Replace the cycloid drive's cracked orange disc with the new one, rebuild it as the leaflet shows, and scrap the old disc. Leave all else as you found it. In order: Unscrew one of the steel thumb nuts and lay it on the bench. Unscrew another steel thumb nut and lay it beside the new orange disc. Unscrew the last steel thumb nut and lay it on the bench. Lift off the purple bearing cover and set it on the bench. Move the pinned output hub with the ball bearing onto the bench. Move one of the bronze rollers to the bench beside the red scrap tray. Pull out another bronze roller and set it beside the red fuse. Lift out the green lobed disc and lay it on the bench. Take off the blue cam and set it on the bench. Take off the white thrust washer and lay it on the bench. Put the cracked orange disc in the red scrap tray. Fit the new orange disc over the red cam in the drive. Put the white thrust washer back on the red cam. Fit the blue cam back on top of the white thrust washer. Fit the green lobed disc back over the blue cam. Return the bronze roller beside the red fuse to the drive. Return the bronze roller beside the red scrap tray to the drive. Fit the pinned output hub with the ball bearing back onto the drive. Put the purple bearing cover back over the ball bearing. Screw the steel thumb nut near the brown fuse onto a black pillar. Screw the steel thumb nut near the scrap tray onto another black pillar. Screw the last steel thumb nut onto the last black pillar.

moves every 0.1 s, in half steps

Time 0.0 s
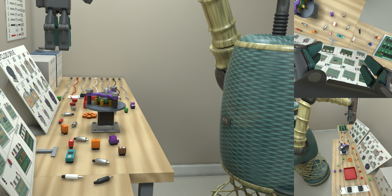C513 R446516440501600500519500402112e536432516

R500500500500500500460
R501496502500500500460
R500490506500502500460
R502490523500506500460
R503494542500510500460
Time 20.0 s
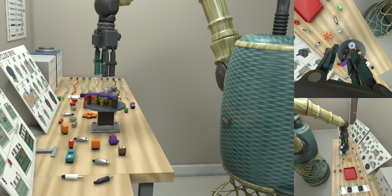C513 R465543530500600500563500422036e550426592

R544526498500546500500e515496505
R528536500500530500500e502498493
R514530497499516498500
R505516496
R502506499
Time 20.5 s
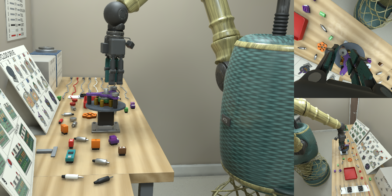C513 R472550529500600500541500409036e552425591

R501504502
hold
hold
hold
hold
R501502497
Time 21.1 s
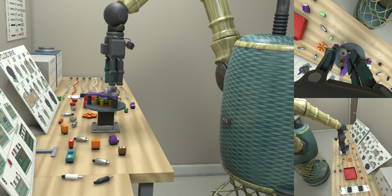C513 R472550530500600500541500409036e552425591

R501506497
R500510500
R500514500
R499516498
R499514498
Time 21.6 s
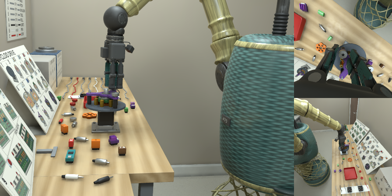C513 R472554529500600500541499409036e550425590

R500510500
R502506499
R502504499
hold
hold
hold
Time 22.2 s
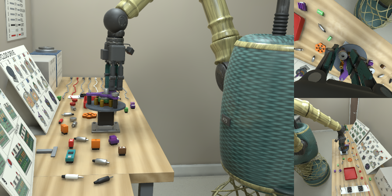C513 R472555530500600500541500409036e549425589

R500500500502500499479
hold
hold
hold
hold
hold
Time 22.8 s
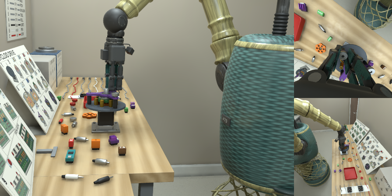C513 R472555530501600500541500409022e549425588

R499498498500474500490
R499498498500428500500
R499498498500396500500e460552598
R499498498500384500500
R499498498498384501500
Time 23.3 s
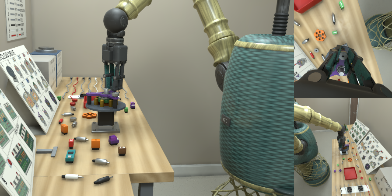C513 R472555530500600501589500455022e542434605

R499498498498384501500e455570592
R499498498500382500500
R497498499500382500500
R497498499499410498500e468558552
R497498499499456498500
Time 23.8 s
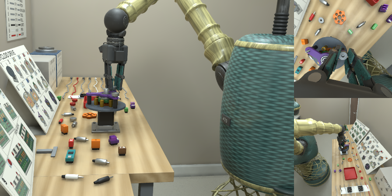C513 R472555530500600500588500547021e531451624

hold
hold
R499500498
hold
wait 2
R499500498500500500510
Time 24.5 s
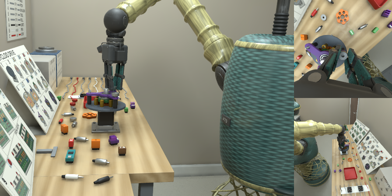C513 R472555530500600500583500556021e531452625

R500498500500500500505
hold
hold
hold
R503500501
R507500502
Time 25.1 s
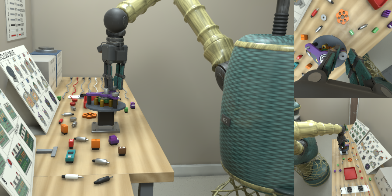C513 R472555530500600500583500556027e531452625

R520500484
R531500463
R524500461
R502498478
R479498508
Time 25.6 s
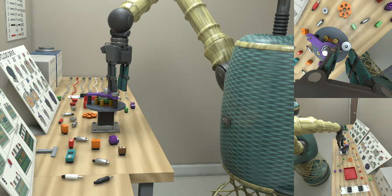C513 R476555523500600500583500556027e530449620

R465500537
R457500550e503528542
R458500552e505528541
R474500540e509520531
R499500520e514508520
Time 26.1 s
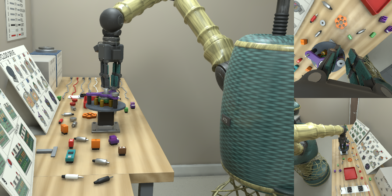C513 R468555535501600500583499556027e531455628

R522500492e508494499
R535498463e500480477
R544498447e495474463
R544498445e494474462
R525500459e490484467
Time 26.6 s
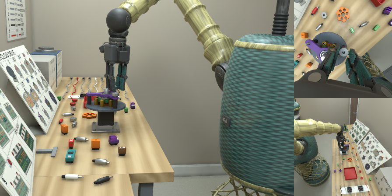C513 R474555527499600500583501556028e531450622

R502500478e486494480
R479500508e491508505
R465500537e500520528
R457498550e504526539
R458498552e506526538
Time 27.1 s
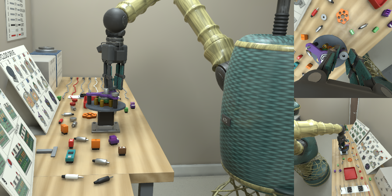C513 R471555530501600500583499556028e531453625

R476500539e509518531
R499500520e514508520
R521500492e510492498
R535498463e502480476
R544498447e495474463
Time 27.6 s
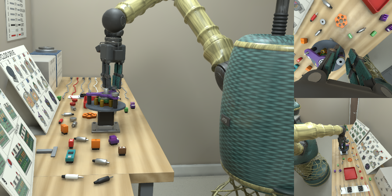C513 R471555532500600500583500556028e532453627

R544498445e492474462
R525498459e491484469
R502498478e489494481
R479500508e491508504
R465500537e500520528
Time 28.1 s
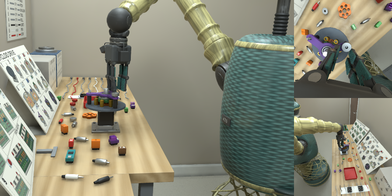C513 R475555525500600501583499556028e530450621

R457500550e504526539
R458500552e506526538
R476500539e509518531
R499498520e514508520
R522500492e510494498
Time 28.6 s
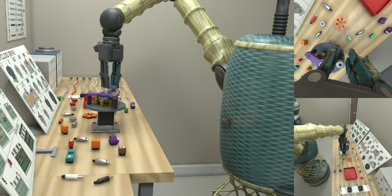C513 R469555536501600500583500556027e532455629

R535500463e500480477
R544500447e495474463
R544498447e492474462
R525500459e488484468
R502500478
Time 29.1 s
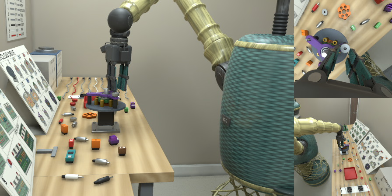C513 R476555524499600500583500556027e531450621

R479498508
R466498534
R470500533
R483500513
hold
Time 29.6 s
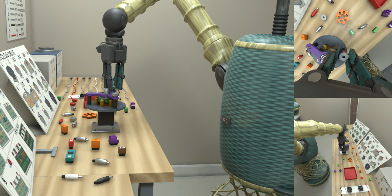C513 R472555529501600500583499556028e530452624

hold
hold
R480498520
R468498540
R478498538
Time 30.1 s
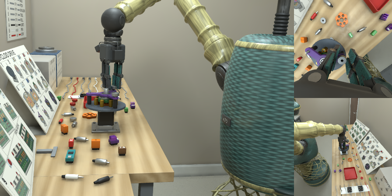C513 R469555533501600500583499556028e531454627

R502500516e512510521
R526500484e506496498
R535498461e498482477
R524498467
R507500485
